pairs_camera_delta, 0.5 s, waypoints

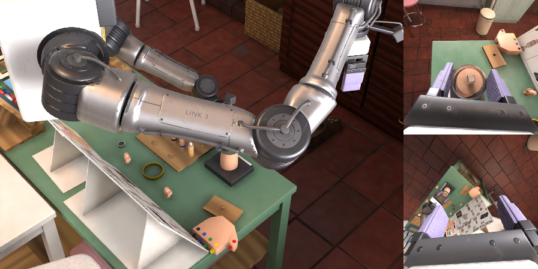R 302 -138 1275, 2 72 69, 14 69 -71, 94. L 82 20 1751, 41 89 -21, -88 34 -33, 62. Camera 1350, -2 -72 -69

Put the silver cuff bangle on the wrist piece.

L: position x=+1 y=+46 z=+44 rotation rx=+0.2 ry=-0.2 rz=-0.1 grip=-10
